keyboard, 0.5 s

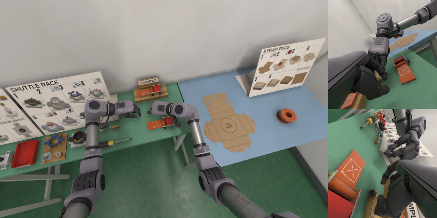R -44 697 347, -15 85 50, -99 -15 -5, 14, tips 15 26 108, 23 66 109, 5 43 74, -11 40 66, -27 38 59. L -151 666 299, 40 92 4, -86 39 -34, 3, tips 15 -33 125, 22 -60 125, 5 -43 74, -11 -40 66, -27 -38 59. Base. Head -11 63. Camera 741, 0 89 45, 100 0 0

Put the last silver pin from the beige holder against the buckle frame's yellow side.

R> a1 f25 w3
